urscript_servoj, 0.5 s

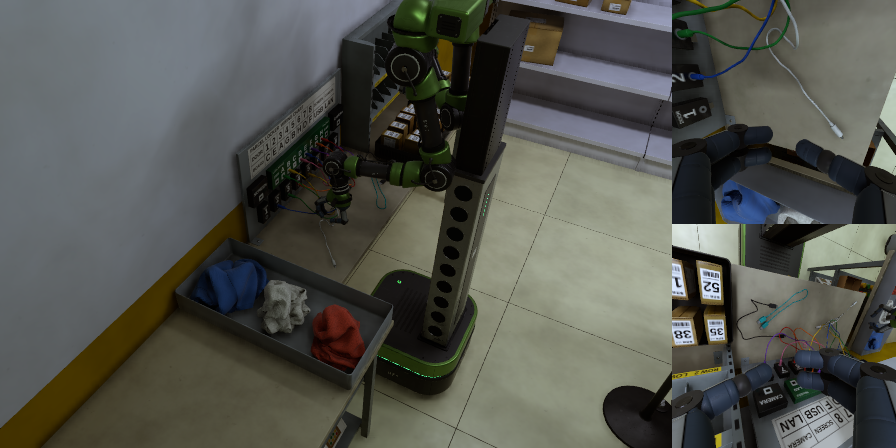R joints 39 -17 143 -1 -108 -138, 298 -323 367, 11 46 -88, -24 87 43, 22, tips 0 -20 130, 12 18 131, -12 19 130. L joints 10 -25 113 -11 -103 -13, 309 286 153, 38 9 -92, -92 9 -37, 22, tips 0 20 129, 12 -19 130, -12 -19 131. Torso joints 811. Base. Camera -442 1606 1490, 35 -65 -67, -88 -48 1
servoj([0.6781, -0.2926, 2.4916, -0.0136, -1.8786, -2.4022]) # right
rq_move(211) # right
set_thumb([0.000, -0.020, 0.130]) # right
set_index([0.012, 0.018, 0.131]) # right
set_middle([-0.012, 0.019, 0.130]) # right
servoj([0.1829, -0.4429, 1.9677, -0.1894, -1.8038, -0.2324]) # left
rq_move(211) # left
set_thumb([0.000, 0.020, 0.129]) # left
set_index([0.012, -0.019, 0.130]) # left
set_middle([-0.012, -0.019, 0.131]) # left
set_torso([0.811])
set_base([0.000, 0.000, 0.0000])

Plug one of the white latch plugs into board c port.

servoj([0.6771, -0.2915, 2.4903, -0.0139, -1.8790, -2.4014]) # right
set_index([0.012, 0.019, 0.131]) # right
set_middle([-0.012, 0.019, 0.131]) # right
servoj([0.5403, -0.3373, 1.7234, -0.0185, -1.9026, 0.1399]) # left
set_middle([-0.012, -0.019, 0.130]) # left
set_base([0.000, 0.000, 0.0001])
